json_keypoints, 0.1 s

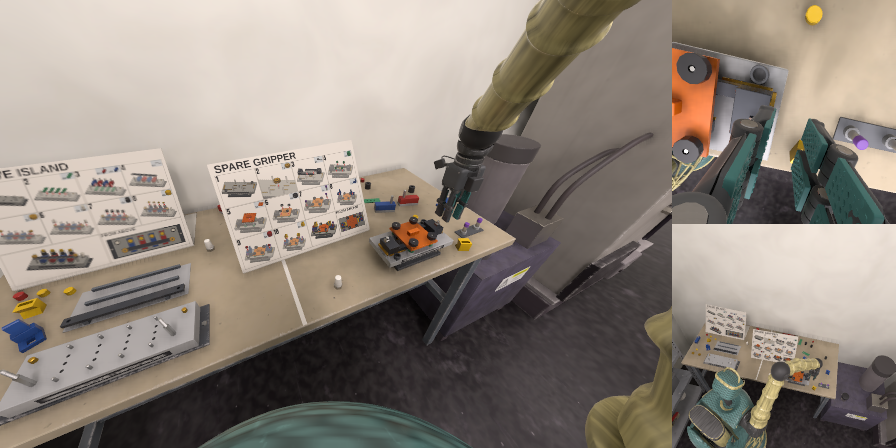R 680 -327 116, 0 0 -100, 35 -94 0, 27. Base. Camera 136 1 502, 78 1 -63, 1 -100 0
{"arm": {"points": [680.6, -327.2, 236.3, 671.9, -304.9, 116.4, 688.6, -348.9, 116.3]}, "base": [0.0, 0.0, 0.000]}

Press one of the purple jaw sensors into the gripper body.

{"arm": {"points": [689.3, -376.4, 224.0, 678.2, -356.3, 103.9, 699.8, -398.1, 104.1]}}
